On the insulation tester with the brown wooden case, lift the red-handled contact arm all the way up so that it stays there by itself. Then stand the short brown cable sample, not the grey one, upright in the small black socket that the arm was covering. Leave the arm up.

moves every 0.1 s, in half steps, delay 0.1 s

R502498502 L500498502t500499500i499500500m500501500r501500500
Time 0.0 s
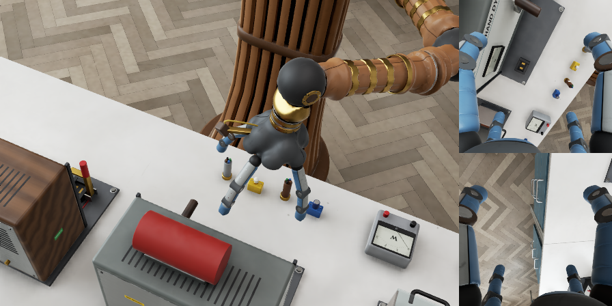C552 R374723596494599485408489463195t500390679i609500679m500609679r391500679e447653529 L528730415485599499427489568195t500610679i610500679m500390679r390500679e628682465

L489500513498496502500t500494500i494500500m500506500r506500500
R500500502 L472502530494488506500t500488500i488500500m500512500r512500500
L453504548491480511500t500489500i488500500m500512500r512500500
L438508561489476515500t500491500i489500500m500511500r511500500
L431510567487474517500t500495500i489500500m500511500r511500500
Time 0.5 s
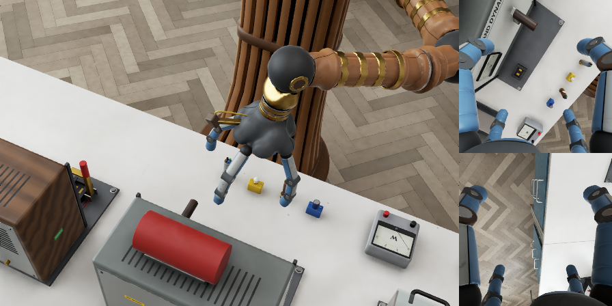C552 R374723596494599486408489463195t500390679i609500679m500609679r391500679e447653529 L521730420481598494422488561178t500599679i598500679m500401679r402500679e629683465

L429508570487472517500t500495500i489500500m500511500r511500500
Re504506496 L429510566487472517500t500494500i489500500m500511500r511500500e471522494
Re504506496 L428514562487474517500t500493500i489500500m500511500r511500500e461526493
L426516558489474517500t500492500i489500500m500511500r511500500
L426516554489472517500t500492500i488500500m500512500r512500500
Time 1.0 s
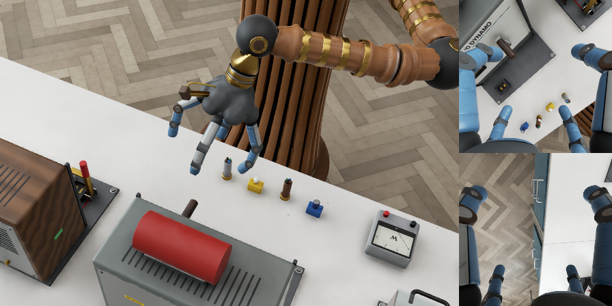C552 R374723596494599486408489463195t500390679i609500679m500609679r391500679e447653529 L501734437470592475410482540151t500589679i582500679m500418679r418500679e624688465

L426520550487472517500t500491500i488500500m500512500r512500500
L423524546485472517500t500491500i488500500m500512500r512500500
L421530542487472517500t500491500i488500500m500512500r512500500
L419532538487474517500t500491500i488500500m500512500r512500500e404538505
L418534532487474515500t500490500i488500500m500512500r512500500
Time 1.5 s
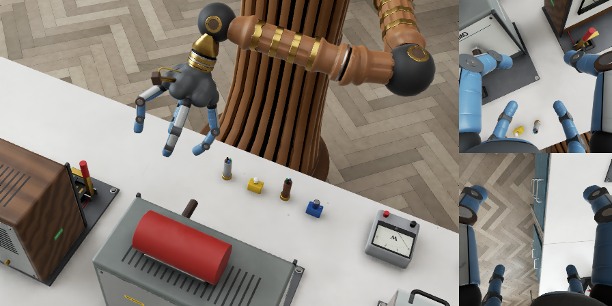C552 R374723596494599486408489463195t500390679i609500679m500609679r391500679e447653529 L478740449466583456406471517120t500575679i565500679m500435679r435500679e604693463

L418538528485472515500t500488500i488500500m500512500r512500500
L418538526485472517500t500488500i489500500m500511500r511500500
L416536526485472517500t500488500i494500500m500506500r506500500
L416538524485472515500t500487500i496500500m500504500r504500500
L416540526487472515500t500496499i493500498m500507498r507500498e381514543
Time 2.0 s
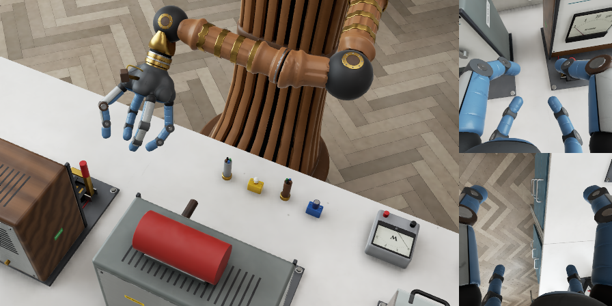C552 R374723596494599486408489463195t500390679i609500679m500609679r391500679e447652529 L452751457469571436410456494084t500556679i548500679m500452679r452500679e575702468

L422536524487474515500t500487496i479500493m500521493r521500493e383482545
L429528521487476513500t500496500i501500500m500499500r499500500e395464546
L447522516491482511500t500491498i493500498m500507498r507500498e415466543
L465516511493488509500t500502502i511500504m500489504r489500504e436470535
L482506503496492506500i507500502m500493502r493500502e460478523
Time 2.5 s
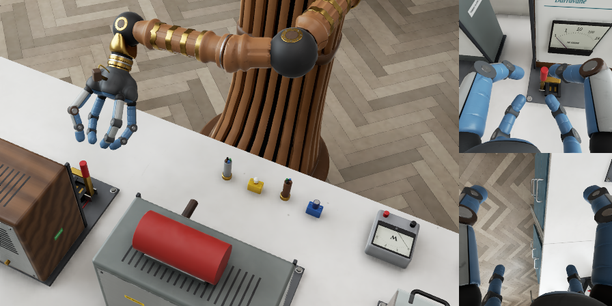C552 R373723596494599486408489463195t500390679i609500679m500609679r391500679e447653529 L432760462477560423419444481062t500543677i538500677m500462677r462500677e546698480

Le485494509
L504496500500500500500
hold
Li501500500r499500500
hold
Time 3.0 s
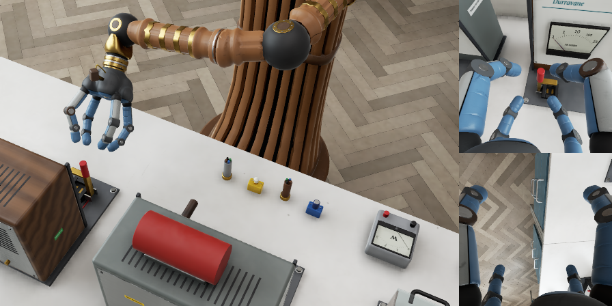C552 R374723596494599486408489463195t500390679i609500679m500609679r391500679e447653529 L430760462478559422421443479073t500546679i546500679m500454679r454500679e542695483

hold
L504498502
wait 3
L502500500t500499500r501500500
L490516495500502500500t500494500i494500500m500506500r506500500
L479532486t500488500i488500500m500512500r512500500
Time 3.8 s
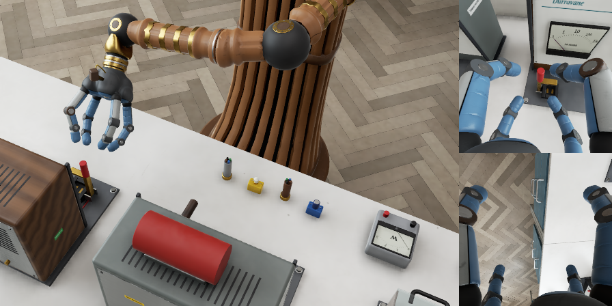C552 R374723596494599486408489463195t500390679i609500679m500609679r391500679e447653529 L430760462478559422421443479073t500546679i547500679m500454679r453500679e542695483

L478538470t500488500i488500500m500512500r512500500
L483536459t500497499i496500499m500504499r504500499
L491530461t500494498i491500497m500509497r509500497
L496520472t500495500i496500500m500504500r504500500
L499508486t500497501i497500501m500503501r503500501
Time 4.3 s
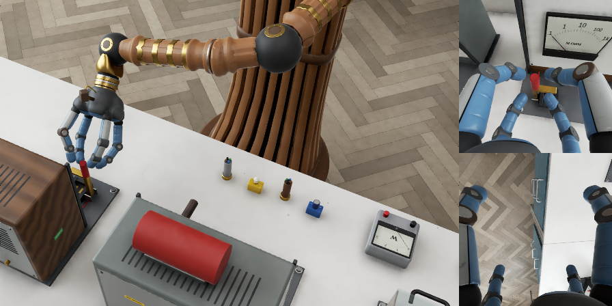C552 R373724596494599486408489463195t500390679i609500679m500609679r391500679e447653529 L425770454478559422420443480050t500535678i535500678m500465678r465500678e538701486

Lt500497501i498500501m500502501r502500501
Lt500496500i496500500m500504500r504500500
Lt500495500i495500500m500505500r505500500
Lt500495500i496500500m500504500r504500500
L504498500t500495500i496500500m500504500r504500500
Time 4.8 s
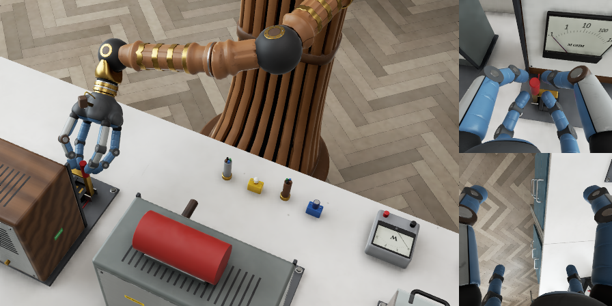C552 R374723596494599485408489463195t500390679i609500679m500609679r391500679e447653529 L424772452478559422420443480036t500527679i529500679m500472679r471500679e538702486

Lt500495500i495500500m500505500r505500500
Lt500495500
L504498502500500502500t500495500i495500500m500505500r505500500
L510498499505498508500t500499500i495500500m500505500r505500500
L519498493507494516500i495500500m500505500r505500500
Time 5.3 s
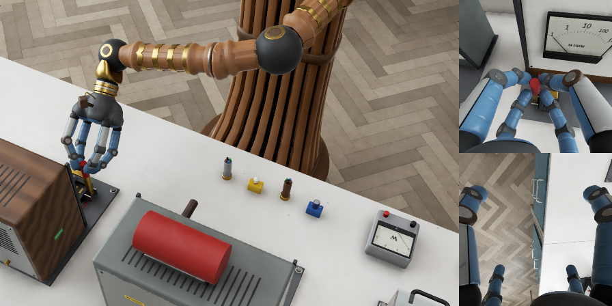C552 R374723596494599486408489463195t500390679i609500679m500609679r391500679e447653529 L424772452477559422420443480024t500521679i524500679m500477679r477500679e539702485

L529500488512488523500t500500499i500500499m500500499r505500500
L535502485514486527500t500495498i497500498m500503498r503500498
L537504481516486529500t500491496i492500496m500508496r508500496
L535504483518486531500t500488494i485501492m500513493r512500492
L533508485518486531500t500489494i484502491m500516492r514499492
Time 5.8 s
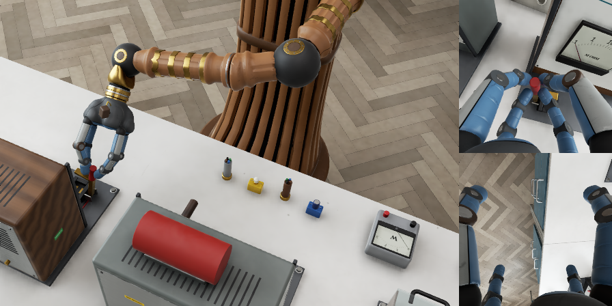C552 R374723596494599485408489463195t500390679i609500679m500609679r391500679e447653529 L431773449472562427437430465021t500520679i521499679m500480679r481500679e551706479

L529510486518488529500i484502492
L531510488518488529500i484502492m497515493r511497494
L531514488518488529500
L529516488520488527500
L529518488520488527500t500492496i485502492m496513493r510497495
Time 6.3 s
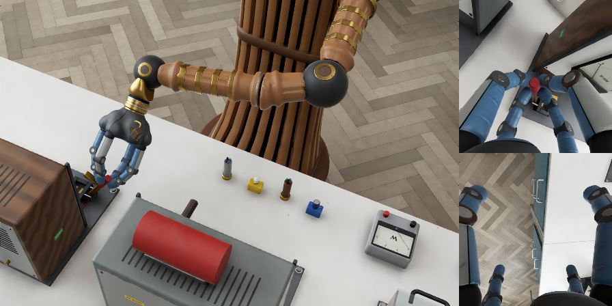C552 R374723596494599485408489463195t500390679i609500679m500609679r391500679e447653529 L438776445462566435463425445018t500518678i521500679m503481679r483501677e567716474

R504498502 L527520490522490526500t500493497i486502493m495512494r508497496
L527522490522490526500t500492496i485502491m495513492r509497495
L523522490520490525500t500491496i482501490m495515492r511496495
L519520493518492523500t500493497i485501492m496512494r508497496e541536507
L516514497515494517500t500498499i494500497m498505498r503499499e531526506
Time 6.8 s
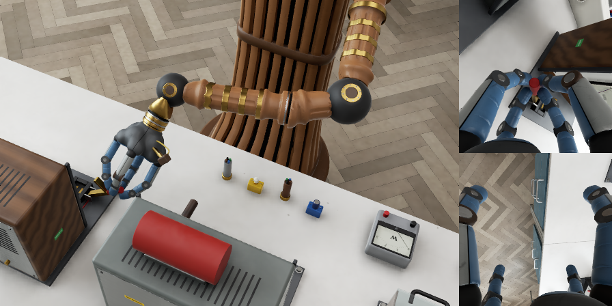C552 R374723596494599486408489463195t500390679i609500679m500609679r391500679e447653529 L444782442452568444486431429018t500518678i521500680m503481679r483501677e583729474

L510510499511496511500t500501500i501500500m499500500r499500500
L506502502t500502500m499499500r498500500
L504498502t500502500i501500499m499498500r497500500
Lt500502499i501500499m499497499r497500500
Lt500505500i504500499m499494500r494500501
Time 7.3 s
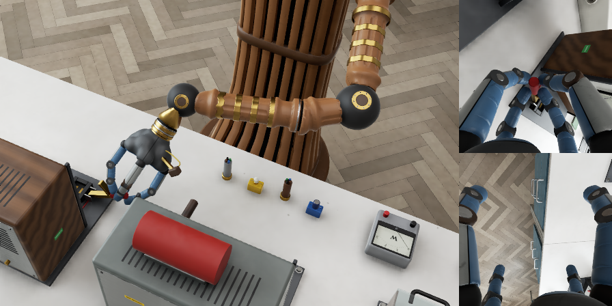C552 R374723596494599486408489463195t500390679i609500679m500609679r391500679e447653529 L446785441446567449496438422021t500520679i524500680m504479679r482501677e589734475

Lt500511500i509501499m498489500r488499501
Lt500515500i515501498m497485500r483499501
Lt500512500i512501499r486499501
Li506500500
hold
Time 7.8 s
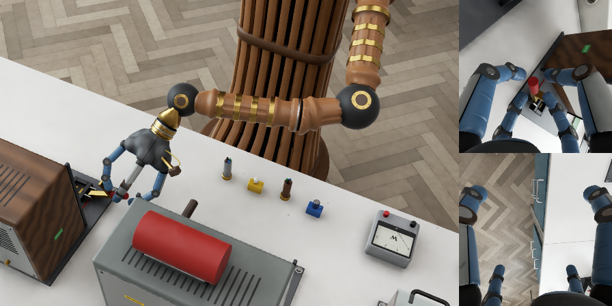C552 R374723596494599486408489463195t500390679i609500679m500609679r391500679e447653529 L446785441447567449496438422050t500535678i537500678m501465678r466500678e589734475

Lr496499501
Li499500500
Lr495499501
Lr495499502
L502498500r495499502
L511488507500504498500r495499502
L528466522495510492500r494499502
L551448534491516487500r498499501
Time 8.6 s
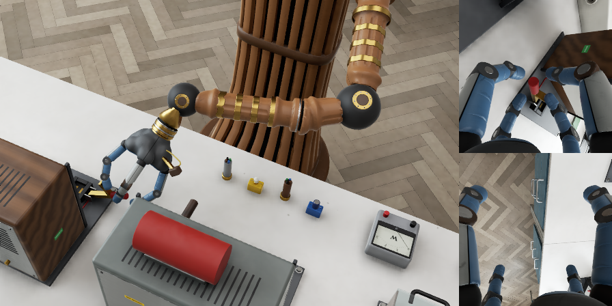C552 R374723596494599486408489463195t500390679i609500679m500609679r391500679e447653529 L447784442446568450495438422056t500537678i538500679m500462678r462500679e590733474

L571442537489520483500r501500499e552444472
L585452534491522481500t500506500i505500500m500494500r497500499
L592464527490524479500t500509500i509500500m500491500r494501499
L598476523490524479500
L604484518491522481500e583444490
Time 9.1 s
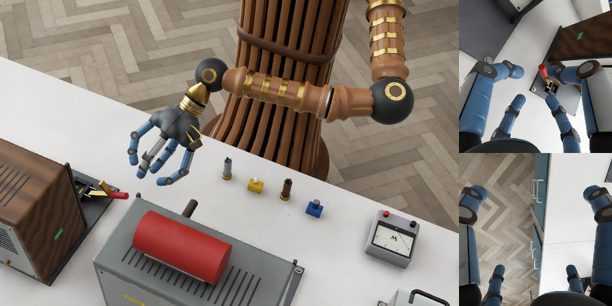C552 R374723596494599485408489463195t500390679i609500679m500609679r391500679e447653529 L466771451448571453471433432065t500543679i542500678m500458678r457500679e606720468

L606488516491522481500r498500500
L606486516490522479500
L604488516490522479500
L604492516491522481500e583438510
L604494518491522481500
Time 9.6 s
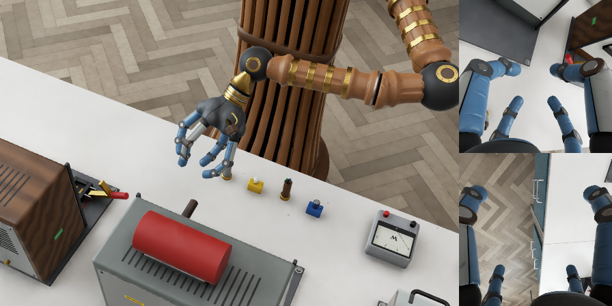C552 R374723596494599486408489463195t500390679i609500679m500609679r391500679e447653529 L494768456451575455446434448073t500546679i547500679m500453679r453500679e631706468

L604498518491522481500
L604502518491520481500
L604506518491520481500e578440530
L604510518490522479500e575436532
L604514518490524479500e573438539
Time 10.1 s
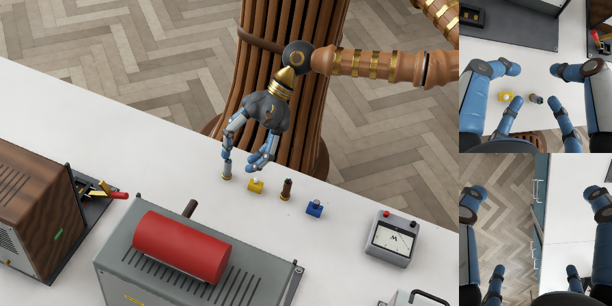C552 R374723596494599485408489463195t500390679i609500679m500609679r391500679e447653529 L523768461455578457426440468073t500546679i547500679m500453679r453500679e655691475

L604516518491522481500e565438543
L602514518491522481500
L596518517491520481500
L585520514491518483500
L569518513493516486500e531464534
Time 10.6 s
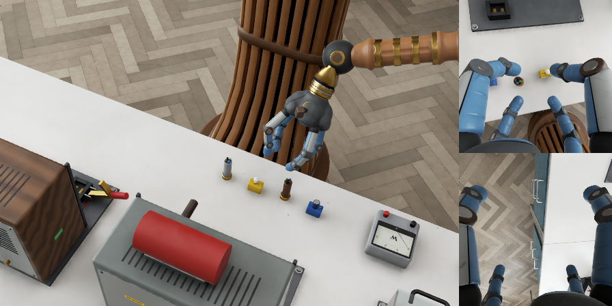C552 R374723596494599486408489463195t500390679i609500679m500609679r391500679e447653529 L548772465460581458413452489073t500546679i547500679m500453679r453500679e674675488

L549514510495510490500e520466521
L529508508498506494500e509482511
L512502503e504492504
Le496496496
L500498502
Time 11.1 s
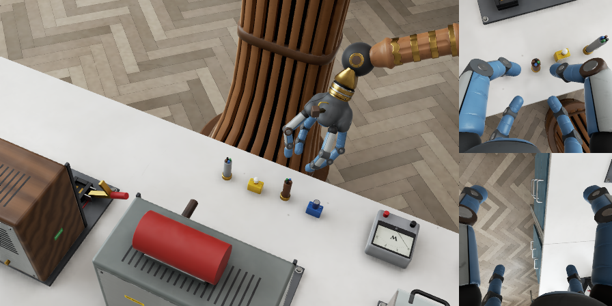C552 R374723596494599486408489463195t500390679i609500679m500609679r391500679e447653529 L563776467463583457408460502073t500546678i547500679m500453679r453500679e681669495

hold
hold
hold
L496498504
hold
hold
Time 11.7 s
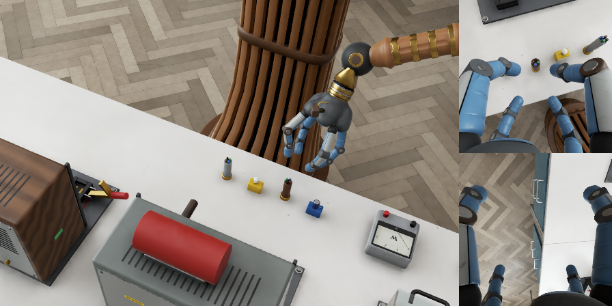C552 R374723596494599486408489463195t500390679i609500679m500609679r391500679e447653529 L563776468464583457408460501073t500546679i547500679m500453679r453500679e681669494

hold
L489516491t500496500i496500500m500504500r505500500
L480534477t500490500i490500500m500510500r511500500
L476544472t500493500i492500500m500507500r507500500
L474548472t500497499i495500498m500505498r506500498
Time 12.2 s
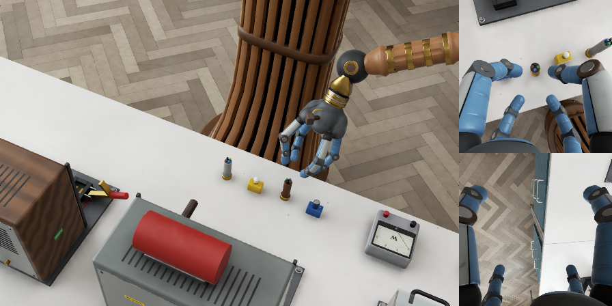C552 R374723596494599486408489463195t500390679i609500679m500609679r391500679e447653529 L560781464464583457408460501061t500540679i541500679m500459679r460500679e678674491

L476548474t500499500i499500500m500501500r502500500
L480542479i499500500m500501500r501500500e468540476
L485534485t500495499i493500498m500507498r507500498
L487524489t500491497i486500495m500514495r514500495
L494512496500500500500t500498501i498500501m500502501r501500501
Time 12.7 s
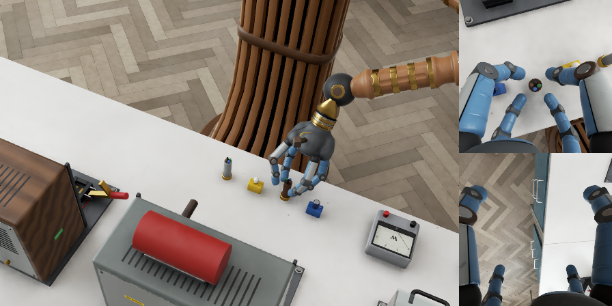C552 R374723596494599486408489463195t500390679i609500679m500609679r391500679e447653529 L554793457464583457408460501051t500536678i535500677m500465677r466500677e672685485

Lt500499500i500500501m500500501r501500500
Lt500503502i506500503m500494503r493500503
Lt500499501i501500502m500499502r499500502
Lt500497501i498500501m500502501r501500501
L500500502t500496500r504500500
Lt500495500i495500500m500505500r505500500
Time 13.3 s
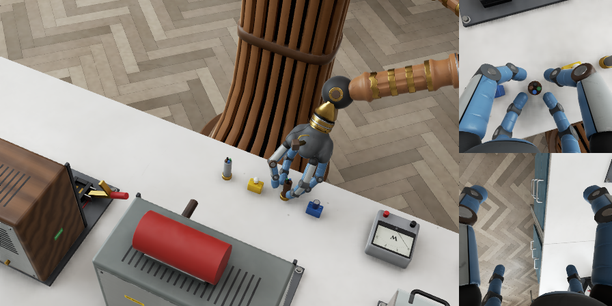C552 R374723596494599486408489463195t500390679i609500679m500609679r391500679e447653529 L553794457464583457408460501047t500533679i534500679m500466679r467500679e671687485

Lt500495500i495500500m500504500r504500500
Lt500495500m500504500r504500500
Lt500495500i495500500m500505500r505500500
Lt500495500i495500500m500505500r505500500
Lt500495500i495500500m500505500r505500500
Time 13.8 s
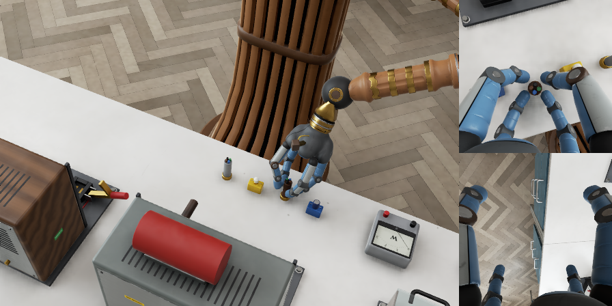C552 R374723596494599486408489463195t500390679i609500679m500609679r391500679e447653529 L553794457464583457408460501033t500525679i527500679m500473679r473500679e671687485

L500498502t500495500i495500500m500505500r505500500
Lt500495500i495500500m500505500r505500500
Lt500495500i495500500m500505500r505500500
Lt500499499i499500499m500502499r501500499
Lt500495497i492500496m500508496r507500496
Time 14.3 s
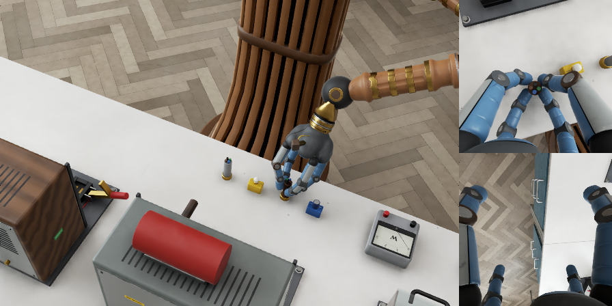C552 R374723596494599486408489463195t500390679i609500679m500609679r391500679e447653529 L553794457464583457408460501021t500519680i521500680m500478680r479500680e671687485

Lt500490494i486500492m500515492r514500492
Lt500487493i482500490m500519489r518500490
hold
L500494502t500489494m499518490
L494472500i484500491
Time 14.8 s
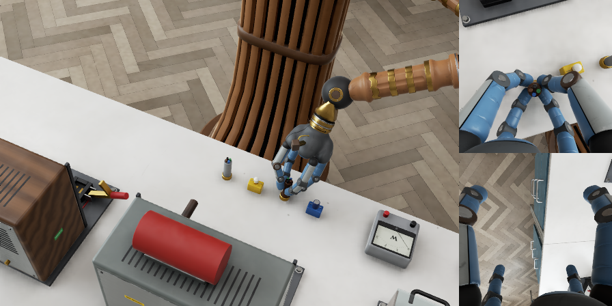C552 R374723596494599486408489463195t500390679i609500679m500609679r391500679e447653529 L553794457464583457408461501018t500517678i519500678m501480679r481500678e671687485

L484446497500498500500r516499491
L467430482500496498500e460438475
L451426466502496498500e443428468
L431440459502496498500e429448461
L417458464502496500500e410470457
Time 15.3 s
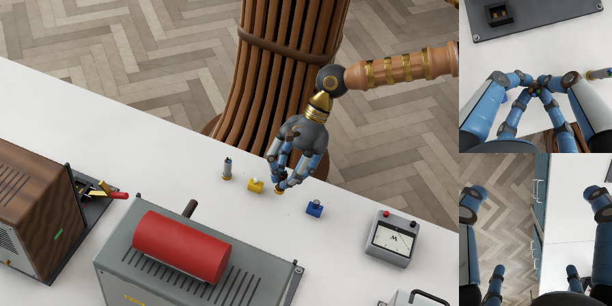C552 R374723596494599486408489463195t500390679i609500679m500609679r391500679e447653529 L547780453465583457408461499018t500517678i519500678m500480679r481500678e664675481

L407476485500494500500e404494453
L400486508500494500500
L399494524500496498500
L400498532500496498500e391524464
L400498532500496500500e388522472
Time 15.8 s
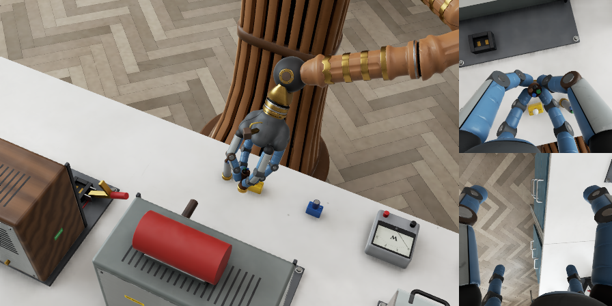C552 R374723596494599486408489463195t500390679i609500679m500609679r391500679e447653529 L520775450468585457408462494018t500517678i519500678m500480679r481500678e638674469

L400500532500496500500e386522479
L400500532500496500500e387522484
L400500534502496500500i485501492e389524490
L402500531e390522498
L402500529500496500500e392520502
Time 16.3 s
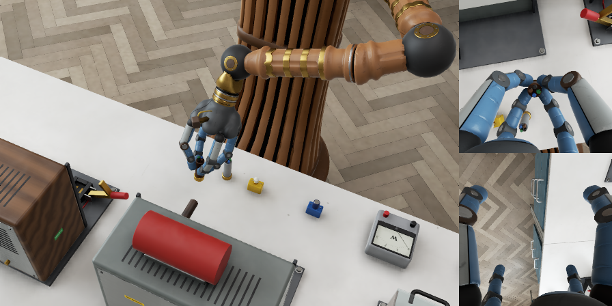C552 R374723596494599486408489463195t500390679i609500679m500609679r391500679e447653529 L492775458471586457407464490018t500517678i519500678m500480679r481500678e607679463

L402500529500496500500e392522510
L400500532500496500500e393518514
L402504531500496500500e395522522
L400496528500496502500
L402504527
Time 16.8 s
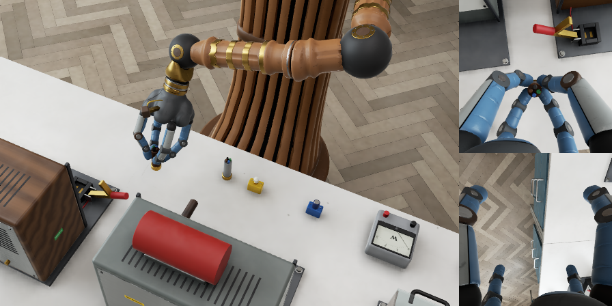C552 R374723596494599485408489463195t500390679i609500679m500609679r391500679e447653529 L463776466474586457408465486018t500517678i519500678m500480679r481500678e577683466

L401502519500496500500
L403514513500496500500
L402516505500496502500i485502492m499518489r516498491
L411518497
L425520490500498502500
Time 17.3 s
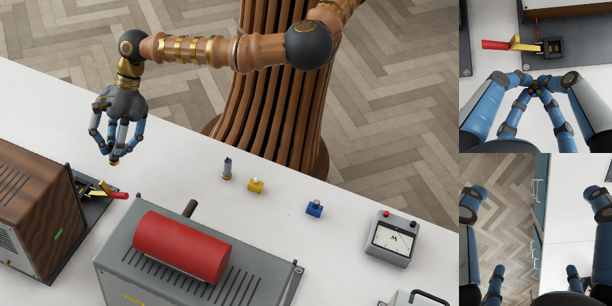C552 R374723596494599486408489463195t500390679i609500679m500609679r391500679e447653529 L435779470477587457408466481018t500517678i519500678m500480679r481500678e550690477

L447516488
L467510490
L485504493498500502500
hold
hold
